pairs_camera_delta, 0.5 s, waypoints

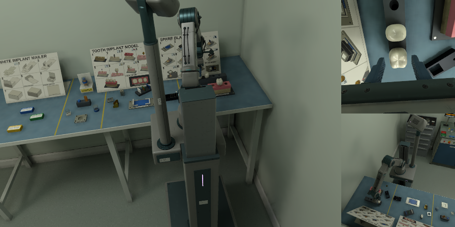R 189 -275 1798, 10 77 63, 12 62 -77, 54. Base. Camera 1032, -10 -77 -63

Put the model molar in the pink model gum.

position x=+2 y=+16 z=+13 rotation rx=+0.0 ry=-0.1 rz=-0.1 | base forward=+0 left=+0 turn_left=+0.0
